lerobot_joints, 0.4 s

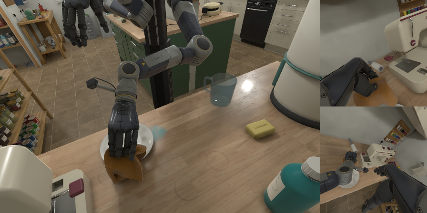R joints -65 83 41 78 -66 -98 0, 517 62 366, 0 0 -100, 100 0 0, 96, tips 15 -12 123, 21 106 124, 4 106 125, -13 107 122, -28 104 102. L joints 26 57 -71 65 -6 -54 90, 739 188 128, 52 -7 -85, -75 -50 -42, 5, tips 7 -29 123, 21 -47 125, 4 -50 127, -13 -51 122, -28 -102 103. Torso joints 699. Camera 917 421 487, -70 -31 -65, -33 94 -10
{"right_j1.pos": -64.7, "right_j2.pos": 82.6, "right_j3.pos": 40.5, "right_j4.pos": 77.9, "right_j5.pos": -66.4, "right_j6.pos": -98.2, "right_j7.pos": 0.2, "right_grip.pos": 100, "right_thumb_x.pos": 14.9, "right_thumb_y.pos": -12.0, "right_thumb_z.pos": 123.1, "right_index_x.pos": 21.1, "right_index_y.pos": 105.6, "right_index_z.pos": 124.2, "right_middle_x.pos": 3.9, "right_middle_y.pos": 106.3, "right_middle_z.pos": 125.3, "right_ring_x.pos": -12.6, "right_ring_y.pos": 106.7, "right_ring_z.pos": 121.6, "right_little_x.pos": -28.2, "right_little_y.pos": 104.4, "right_little_z.pos": 102.2, "left_j1.pos": 25.6, "left_j2.pos": 56.6, "left_j3.pos": -71.4, "left_j4.pos": 64.6, "left_j5.pos": -6.2, "left_j6.pos": -53.9, "left_j7.pos": 89.9, "left_grip.pos": 5, "left_thumb_x.pos": 7.3, "left_thumb_y.pos": -28.7, "left_thumb_z.pos": 123.1, "left_index_x.pos": 21.3, "left_index_y.pos": -47.5, "left_index_z.pos": 124.7, "left_middle_x.pos": 4.0, "left_middle_y.pos": -50.5, "left_middle_z.pos": 127.5, "left_ring_x.pos": -12.8, "left_ring_y.pos": -50.7, "left_ring_z.pos": 122.3, "left_little_x.pos": -28.2, "left_little_y.pos": -102.1, "left_little_z.pos": 103.4, "t1.pos": 699.1}

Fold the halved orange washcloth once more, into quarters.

{"right_j1.pos": -64.7, "right_j2.pos": 82.5, "right_j3.pos": 40.5, "right_j4.pos": 77.8, "right_j5.pos": -66.4, "right_j6.pos": -98.1, "right_j7.pos": 0.2, "right_grip.pos": 100, "right_thumb_x.pos": 14.9, "right_thumb_y.pos": -12.0, "right_thumb_z.pos": 123.1, "right_index_x.pos": 21.1, "right_index_y.pos": 105.6, "right_index_z.pos": 124.3, "right_middle_x.pos": 3.9, "right_middle_y.pos": 106.3, "right_middle_z.pos": 125.3, "right_ring_x.pos": -12.6, "right_ring_y.pos": 106.7, "right_ring_z.pos": 121.6, "right_little_x.pos": -28.2, "right_little_y.pos": 104.3, "right_little_z.pos": 102.2, "left_j1.pos": 25.4, "left_j2.pos": 47.3, "left_j3.pos": -77.2, "left_j4.pos": 67.1, "left_j5.pos": -31.8, "left_j6.pos": -57.4, "left_j7.pos": 104.1, "left_grip.pos": 0, "left_thumb_x.pos": 19.3, "left_thumb_y.pos": -68.9, "left_thumb_z.pos": 105.1, "left_index_x.pos": 18.4, "left_index_y.pos": -26.1, "left_index_z.pos": 113.3, "left_middle_x.pos": 5.1, "left_middle_y.pos": -35.5, "left_middle_z.pos": 118.7, "left_ring_x.pos": -11.5, "left_ring_y.pos": -44.4, "left_ring_z.pos": 119.1, "left_little_x.pos": -28.2, "left_little_y.pos": -102.6, "left_little_z.pos": 103.4, "t1.pos": 699.2}
